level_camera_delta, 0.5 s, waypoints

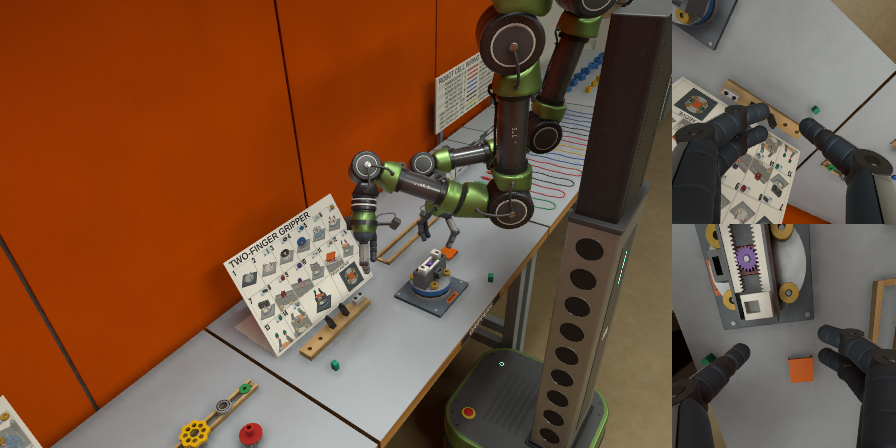R 213 945 1278, -7 100 -7, -75 0 66, 62, tips 0 -40 146, 12 38 147, -12 39 147. L -2 802 1012, 0 100 0, -16 0 -99, 27, tips 0 23 146, 12 -21 147, -12 -22 146. Base. Camera 1883, -6 56 83, 99 10 0

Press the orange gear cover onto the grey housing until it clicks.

R548584592508498493501t500500500i500500500m500500500 L500500500500500500501t500500500i500501500m500500500 B500500500
